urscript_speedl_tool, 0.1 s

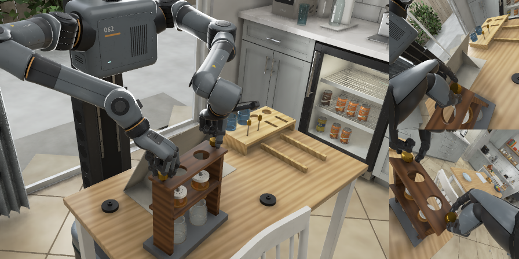R -63 628 831, -1 100 0, 96 1 -29, 13, tips 17 25 123, 25 65 125, 6 45 64, -14 43 56. L 83 629 1009, 2 100 -3, 31 -3 -95, 18, tips 16 -23 124, 26 -70 125, 6 -44 75, -13 -40 66. Base. Camera 937, 2 51 86, 100 -3 0

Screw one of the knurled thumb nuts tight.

speedl(in_tool([0.000, 0.000, 0.000, 0.00, 0.00, 0.00]), a=5) # right
rq_move(255) # right
set_thumb([0.000, 0.000, 0.000]) # right
set_index([0.000, 0.000, 0.000]) # right
set_middle([0.000, 0.000, 0.000]) # right
set_ring([0.000, 0.000, 0.000]) # right
speedl(in_tool([0.000, 0.000, 0.000, 0.00, 0.00, 0.00]), a=5) # left
rq_move(231) # left
set_thumb([0.000, -0.024, 0.000]) # left
set_index([0.000, 0.000, 0.000]) # left
set_middle([0.000, 0.000, 0.000]) # left
set_ring([0.000, 0.000, 0.000]) # left
set_base([0.000, 0.000, 0.00])
